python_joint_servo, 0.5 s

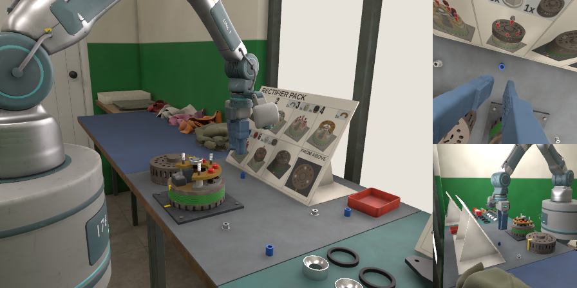R joints -37 47 94 -2 40 -162, 506 350 98, 0 -3 -100, 34 -94 2, 20. Torso joints 255. Camera 328 -632 399, 10 96 -27, 99 -11 0
arm.servo_j([-0.644, 0.812, 1.638, -0.033, 0.703, -2.824])
arm.gripper.move(0.020)
torso.move(0.255)

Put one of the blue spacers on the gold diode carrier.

arm.servo_j([-0.630, 0.928, 1.574, 0.004, 0.631, -2.932])
